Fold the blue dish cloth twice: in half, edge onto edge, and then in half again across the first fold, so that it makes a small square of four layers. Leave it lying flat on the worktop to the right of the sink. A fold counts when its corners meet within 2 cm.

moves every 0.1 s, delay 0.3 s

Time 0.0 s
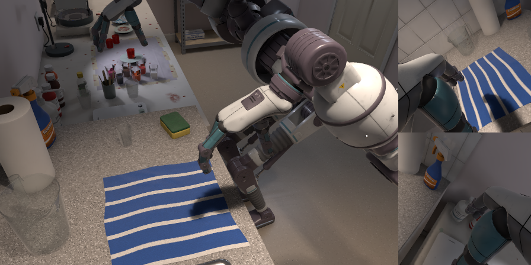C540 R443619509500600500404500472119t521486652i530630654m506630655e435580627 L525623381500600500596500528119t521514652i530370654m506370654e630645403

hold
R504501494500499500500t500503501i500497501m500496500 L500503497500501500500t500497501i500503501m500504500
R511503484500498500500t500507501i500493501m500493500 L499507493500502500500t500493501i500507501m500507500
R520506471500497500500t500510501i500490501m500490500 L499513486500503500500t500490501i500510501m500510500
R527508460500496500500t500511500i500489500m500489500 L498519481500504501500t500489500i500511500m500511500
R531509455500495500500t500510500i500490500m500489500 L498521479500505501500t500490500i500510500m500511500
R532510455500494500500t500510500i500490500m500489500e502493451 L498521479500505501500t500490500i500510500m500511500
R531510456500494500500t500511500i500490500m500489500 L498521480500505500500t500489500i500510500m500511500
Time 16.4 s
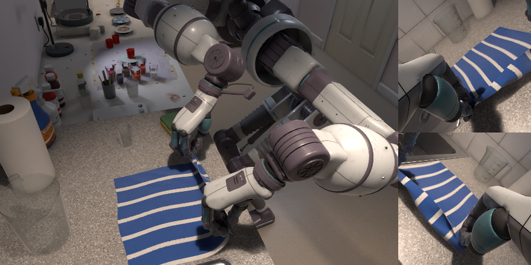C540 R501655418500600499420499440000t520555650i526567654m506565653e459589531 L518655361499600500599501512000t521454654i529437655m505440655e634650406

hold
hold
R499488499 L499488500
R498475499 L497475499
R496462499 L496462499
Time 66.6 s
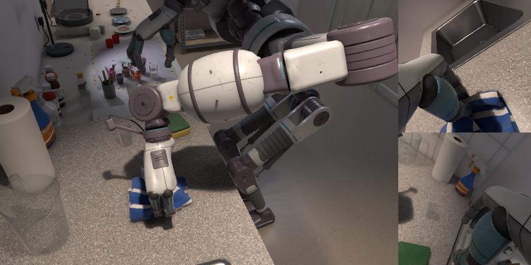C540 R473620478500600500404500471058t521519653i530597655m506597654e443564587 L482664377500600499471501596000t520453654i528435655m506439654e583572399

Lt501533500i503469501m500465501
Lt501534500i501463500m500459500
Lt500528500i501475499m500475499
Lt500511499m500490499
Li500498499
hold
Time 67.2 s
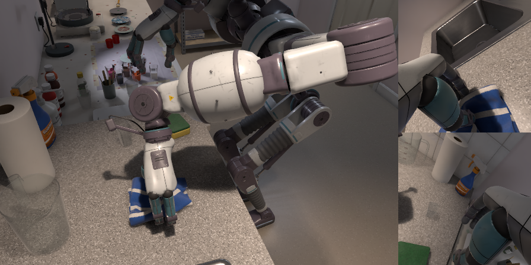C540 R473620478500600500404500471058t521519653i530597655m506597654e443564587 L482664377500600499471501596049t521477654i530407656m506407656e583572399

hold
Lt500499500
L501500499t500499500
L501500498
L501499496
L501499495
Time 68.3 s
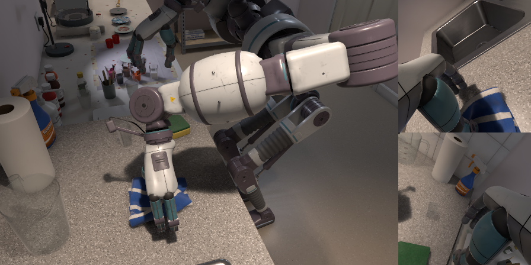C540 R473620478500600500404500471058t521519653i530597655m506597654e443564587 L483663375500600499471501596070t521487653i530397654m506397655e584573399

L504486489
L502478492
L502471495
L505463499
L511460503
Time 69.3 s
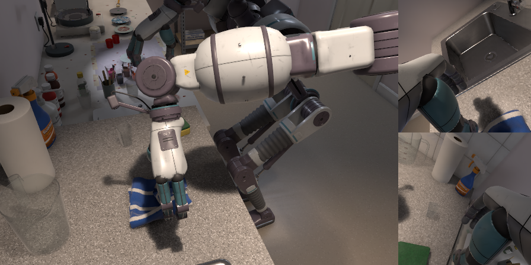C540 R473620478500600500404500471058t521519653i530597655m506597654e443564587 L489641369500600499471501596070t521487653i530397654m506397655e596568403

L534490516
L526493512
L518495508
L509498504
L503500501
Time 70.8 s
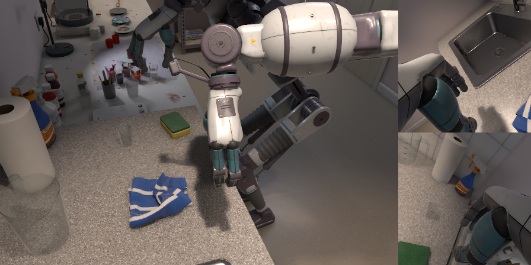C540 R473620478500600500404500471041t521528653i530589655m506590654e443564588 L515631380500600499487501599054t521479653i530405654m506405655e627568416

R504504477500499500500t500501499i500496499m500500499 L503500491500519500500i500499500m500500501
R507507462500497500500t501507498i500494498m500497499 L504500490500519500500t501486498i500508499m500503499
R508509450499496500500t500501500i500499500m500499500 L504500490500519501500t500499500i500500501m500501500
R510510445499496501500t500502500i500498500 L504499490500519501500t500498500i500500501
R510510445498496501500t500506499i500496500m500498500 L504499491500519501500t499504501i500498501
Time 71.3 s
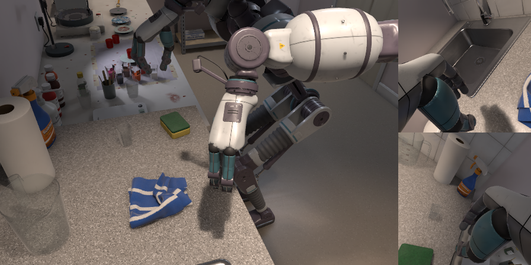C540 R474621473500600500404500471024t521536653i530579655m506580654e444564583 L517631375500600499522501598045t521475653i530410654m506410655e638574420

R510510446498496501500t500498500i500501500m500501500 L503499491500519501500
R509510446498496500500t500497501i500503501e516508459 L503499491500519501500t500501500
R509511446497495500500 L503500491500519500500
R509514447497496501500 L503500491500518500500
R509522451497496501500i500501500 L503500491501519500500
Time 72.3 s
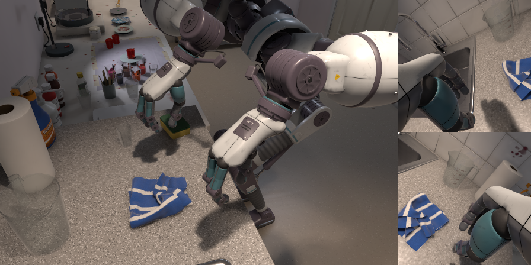C540 R484635420501600497410499457023t522536653i530579655m506580654e459576539 L520630366500600499579501561040t521472653i530412655m506411655e649589421

R501512493
L500500500
hold
hold
R498504498497503500500t500497500i500504500m500503500
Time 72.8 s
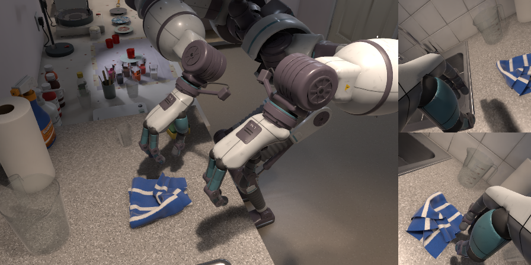C540 R486649410501600495412499453023t522536653i530579655m506580654e462584531 L520630365499600499586501551040t521472653i530412655m506411655e649592420

R496508496495507499500t500494500i500506500m500506500 L500500500
R495513495493511499500t500495500e497516495
R494516495493513499500e495526493
R496520496494511499500e496526492
R496522496496507500500
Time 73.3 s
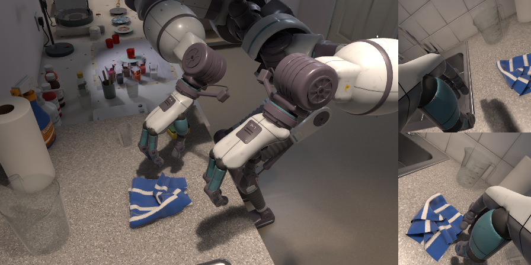C540 R485650409501600491410497457028t521534653i530582655m506582654e462585531 L520630365499600499586501551040t521472653i530412655m506411655e649592420

R498521498
R500518499e497517497
R500514500e495521498
R499511500e495520499
R499506500e497511500
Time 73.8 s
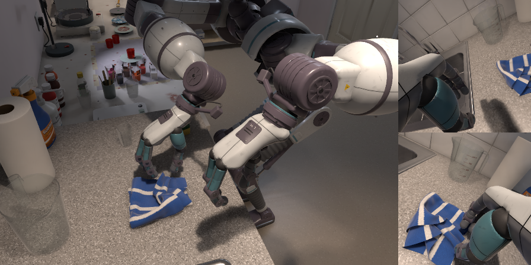C540 R483660407500598482404495472034t521531653i530585655m506586654e460595528 L520630364499600499586501551040t521472653i530412655m506411655e649592420

hold
hold
hold
hold
Rt500501500i500499500
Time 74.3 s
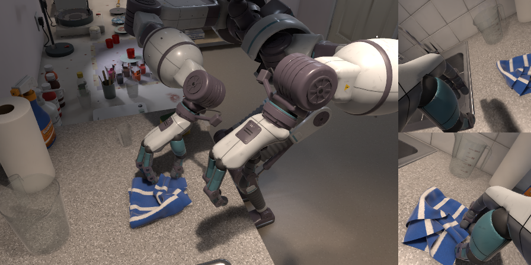C540 R483664406500598482404495472034t521531653i530585655m506586654e458602528 L520630364499600499586501551040t521472653i530412655m506411655e649592420

Rt500505500i500496500m500497500
R501500499t500506500i500494500m500496500
Ri500494500m500496500
R500501499t500504500i500494500m500496500
R500501499t500504500i500494500m500496500
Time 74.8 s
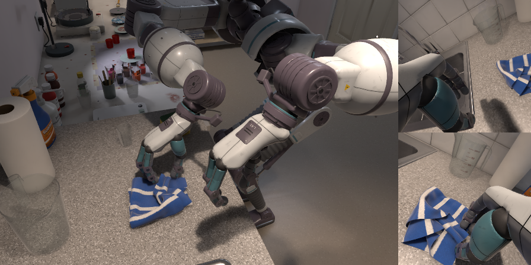C540 R483664406500598482404495472032t521532653i530584655m506585654e458602528 L520630365499600499586501551040t521472653i530412655m506411655e649592420

Rt500504500i500494500m500496500
Rt500504500i500494500m500496500
Rt500504500i500494500m500496500
Rt500504500i500494500m500496500
Rt500505500i500493499m500496500
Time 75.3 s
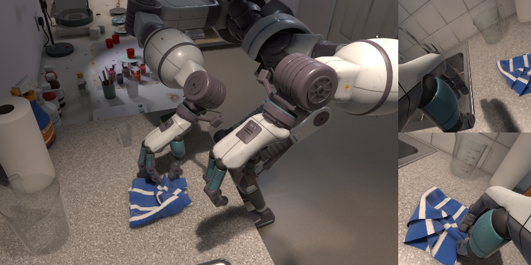C540 R483665406500598482404495472017t522540653i530575655m506579654e459603527 L520630365499600499586501551040t521472653i530412655m506411655e649592420

Rt500505500i500493499m500496500
Rt500505500i500494499m500495500
Rt500505499i500495499m500495500
Rt500507499i500495499m500495500
Rt500503499i500498499m500495500
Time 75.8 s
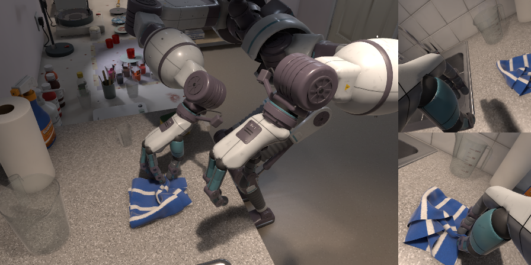C540 R483665406500598482404495472004t522545654i530566655m506573654e459603527 L520630365499600499586501551040t521472653i530412655m506411655e649592420

R500500499m500495500
Rm500495500
R500500500m500498500
Rt501514496i499490497m500498498
Rt503526490i498482493m501495496
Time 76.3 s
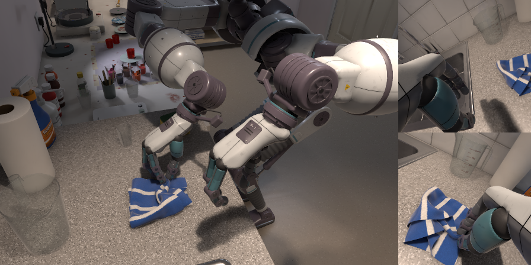C540 R483664406500598482404495472000t521546654i530566655m506565654e459603527 L520630365499600499586501551040t521472653i530412655m506411655e649592420

Rt504534485i498476489m501492495
R500497500
R500493500
R499487500
R497482501
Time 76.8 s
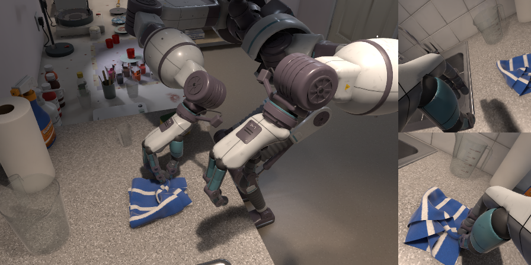C540 R483664406500598482404495472000t520549653i529566655m506559651e459603527 L520630365499600499586501551040t521472653i530412655m506411655e649592420

R494477502
R493474502
R494480502
hold
hold
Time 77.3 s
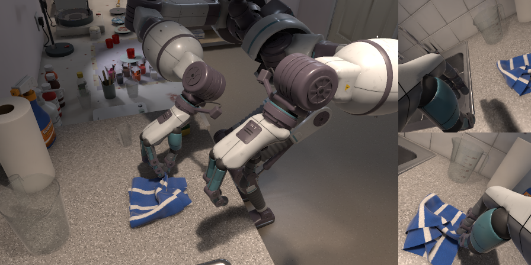C540 R482657406500598482404495472000t520550653i531565655m507558651e459599528 L520630364499600499586501551040t521472653i530412655m506411655e649592420

hold
R500498499
R500490499499499499500
R499480499497497499500
R497467499496494499500e496480513
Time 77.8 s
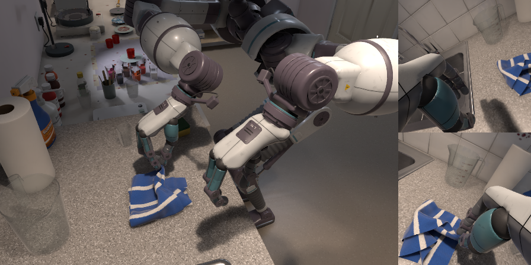C540 R481652407500598482404495472000t520550653i531565655m507558651e458596529 L520630364499600499586501551040t521472653i530412655m506411655e649592420

R497457499495492499500e498468517
R497452499495492499500e498469518
R498452498494492499500e500468519
R496453497494492498500e500471519
R496453498494491498500e501470520
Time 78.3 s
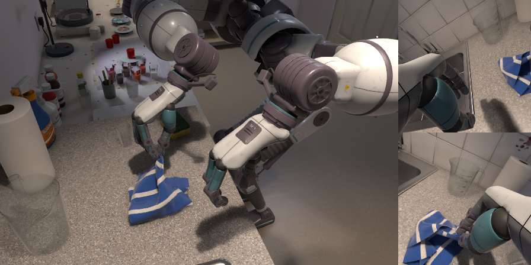C540 R480639406503597478406495465000t520550653i531565655m507558651e458589534 L520630364499600499586501551040t521472653i530412655m506411655e649592420

R495452499494491499500e501471521
R495452500495492499500e500478518
R495452501496492499500e503478515
R494453501498493499500e508475514
R493452503499493500500e507479511
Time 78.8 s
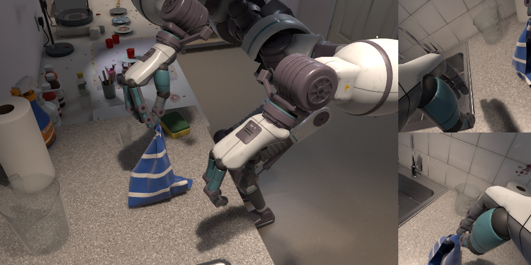C540 R478615404509595469412493452000t520550652i531565655m507558651e458573544 L520630364499600499586501551040t521472653i530412655m506411655e649592420

R494452504500493499500e506484508
R493453504500493499500e510479509
R492453504500493500500e511481507
R493453504499493500500e510484504
R493454504499493500500e512483504
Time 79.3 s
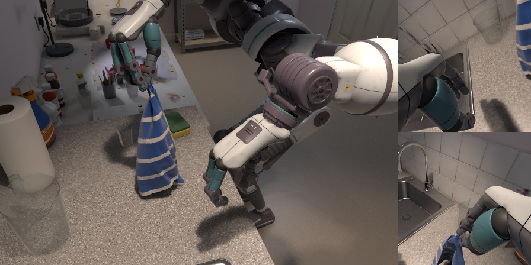C540 R476590405514594468419492441000t520550652i531565655m507558651e461562550 L521630364499600499586501551040t521472653i530412655m506411655e649592420

R493456504499494500500e513484502
R494461504500495500500e511490498
R495470502500496500500
R496479501499497500500
R498490500499498500500
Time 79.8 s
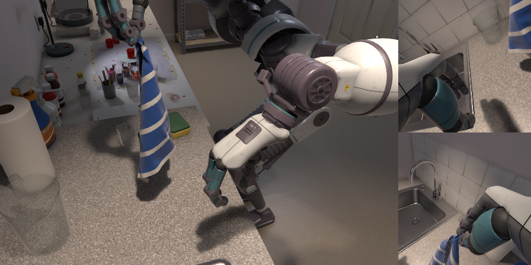C540 R472566407518594470427492432000t520550652i531565655m507558651e468552552 L520630365499600499586501551040t521472653i530412655m506411655e649592420

R499497500500499500500
hold
R501500500
hold
hold
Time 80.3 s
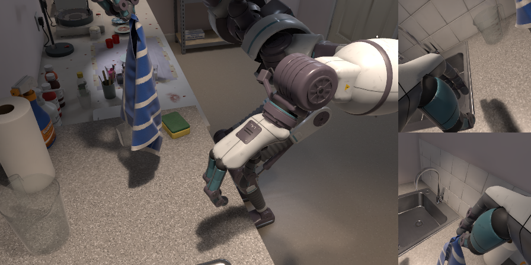C540 R470556408519594471431492428000t520550652i531565655m507558651e470551550 L520630365499600499586501551040t521472653i530412655m506411655e649592420

hold
hold
hold
hold
hold
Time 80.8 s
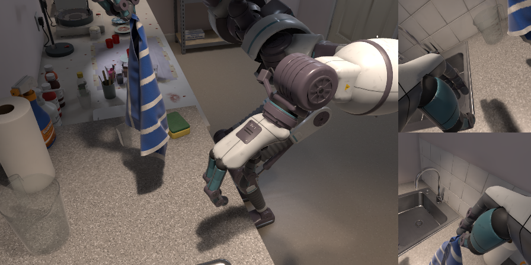C540 R470556408519594471431492428000t520550652i531565655m507558651e470551550 L520630365499600499586501551040t521472653i530412655m506411655e649592420

hold
hold
hold
hold
hold
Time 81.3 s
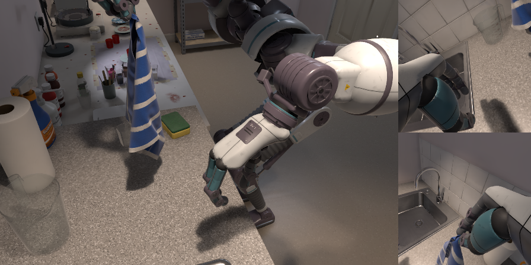C540 R470556408519594471431492428000t520550652i531565655m507558651e470551550 L520630365499600499586501551040t521472653i530412655m506411655e649592420

hold
hold
hold
hold
hold
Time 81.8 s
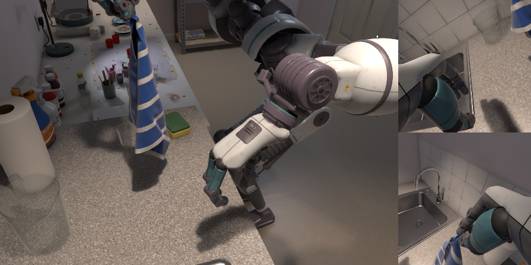C540 R470556408519594471431492428000t520550652i531565655m507558651e470551550 L520630365499600499586501551040t521472653i530412655m506411655e649592420

hold
hold
hold
hold
hold
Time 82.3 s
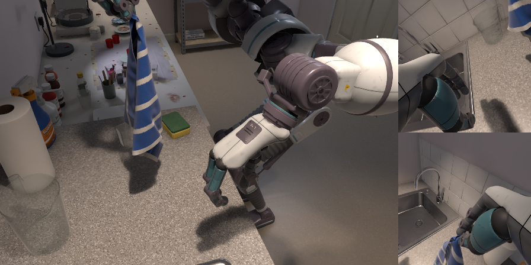C540 R470556408519594471431492428000t520550652i531565655m507558651e470551550 L520630365499600499586501551040t521472653i530412655m506411655e649592420

hold
hold
hold
hold
hold
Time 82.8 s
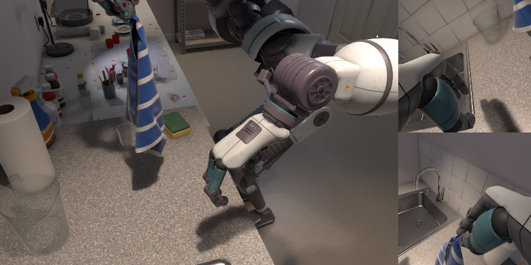C540 R470556408519594471431492428000t520550652i531565655m507558651e470551550 L520630365499600499586501551040t521472653i530412655m506411655e649592420

hold
hold
hold
hold
hold
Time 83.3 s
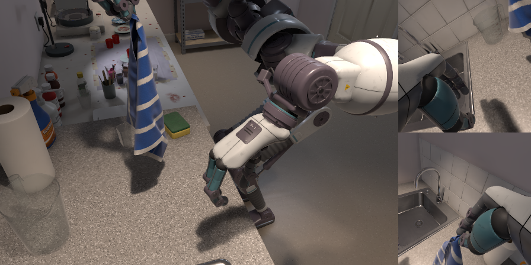C540 R470556408519594471431492428000t520550652i531565655m507558651e470551550 L520630365499600499586501551040t521472653i530412655m506411655e649592420

hold
hold
hold
hold
hold
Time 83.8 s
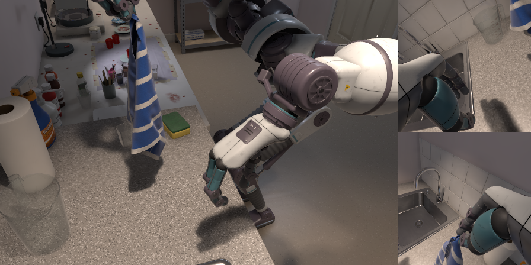C540 R470556408519594471431492428000t520550652i531565655m507558651e470551550 L520630365499600499586501551040t521472653i530412655m506411655e649592420

hold
hold
hold
hold
hold
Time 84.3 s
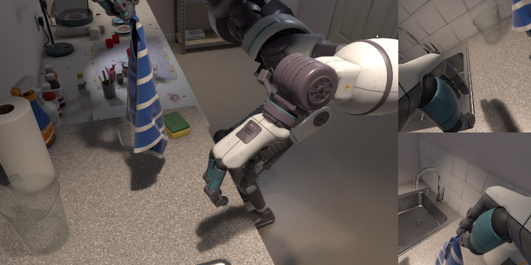C540 R470556408519594471431492428000t520550652i531565655m507558651e470551550 L520630365499600499586501551040t521472653i530412655m506411655e649592420

hold
hold
hold
hold
hold
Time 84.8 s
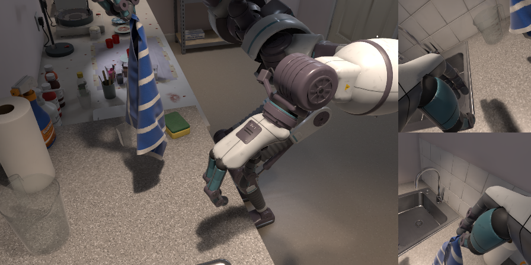C540 R470556408519594471431492428000t520550652i531565655m507558651e470551550 L520630365499600499586501551040t521472653i530412655m506411655e649592420

hold
hold
hold
hold
hold
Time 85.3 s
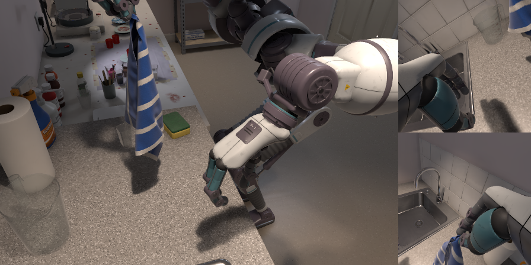C540 R470556408519594471431492428000t520550652i531565655m507558651e470551550 L520630365499600499586501551040t521472653i530412655m506411655e649592420

hold
hold
hold
hold
hold
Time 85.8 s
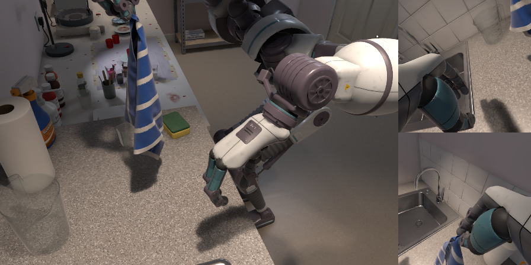C540 R470556408519594471431492428000t520550652i531565655m507558651e470551550 L520630365499600499586501551040t521472653i530412655m506411655e649592420

hold
hold
hold
hold
hold
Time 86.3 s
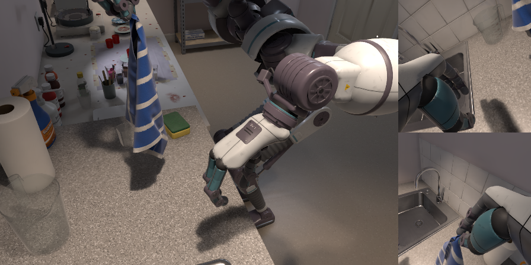C540 R470556408519594471431492428000t520550652i531565655m507558651e470551550 L520630365499600499586501551040t521472653i530412655m506411655e649592420

hold
hold
hold
hold
hold
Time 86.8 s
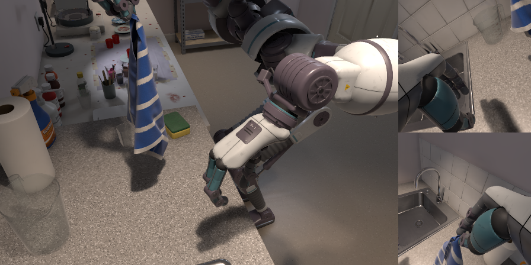C540 R470556408519594471431492428000t520550652i531565655m507558651e470551550 L520630365499600499586501551040t521472653i530412655m506411655e649592420

hold
hold
hold
hold
hold
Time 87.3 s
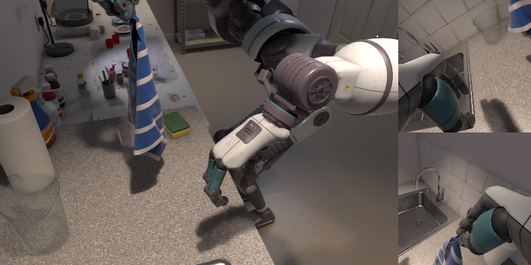C540 R470556408519594471431492428000t520550652i531565655m507558651e470551550 L520630365499600499586501551040t521472653i530412655m506411655e649592420

hold
R500502500500497500500e498500502 L494498498504503500500t500501500i500499500m500499500
R499505500500494500500e497501503 L487496496507506500500t500504500i500496500m500497500
R498506499500493500500e496502503 L479496494511510500500
R498507498500492500500e495504502 L476495493513512500500
R499505499500492500500 L474494492514512500500m500499500
R499506500500492499500 L475493493514512500500
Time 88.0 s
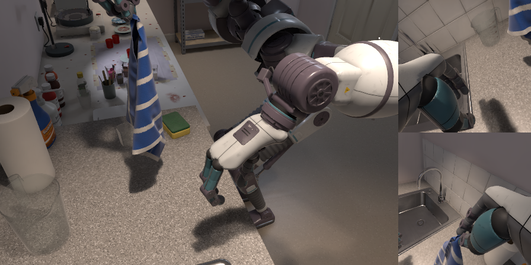C540 R471557408520594472434492426000t520550652i531565655m507558651e469551551 L518629364499600504588499548042t521473653i530411655m506410655e646594416

R500505500500492499500e494508500 L474494494514513501500
R499506500500492500500e496505500 L474495495514513501500
R499505499500492500500e497504501 L473497496514513500500
R499505499500493499500e497504500 L474497497514513500500
R499506500500493499500 L473498499513513500500
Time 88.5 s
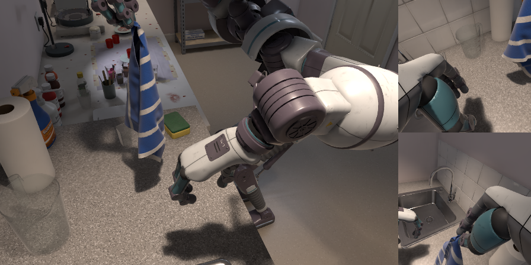C540 R470560408524594475445492417000t520551652i531565655m507558651e466554551 L505625362502596528596491526048t521476653i530408655m506408655e626605401

R499506500500492500500 L473499502513512500500
R499506500500492500500 L473501504514513499500
R500506500500492500500e497505498 L473502506514513499500
R500506499500492499500e499503498 L473503508514513499500
R500505500500492499500e499504497 L474502509513513500500
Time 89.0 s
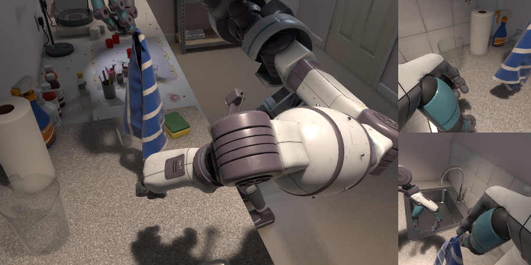C540 R470563408527594478457492410000t520551652i531565655m507558651e464557551 L492623361509586550599489500048t521476653i530408655m506408655e597622389

R500505500500493500500 L474503510513513500500e445510501
R499506500500493500500 L474503510513513500500e455499503
R500505499500493500500 L478503508511511499500e469487503
R500504499500494500500 L483502506509508500500e480480501
R501503500500496500500 L487501506508507500500e486478502
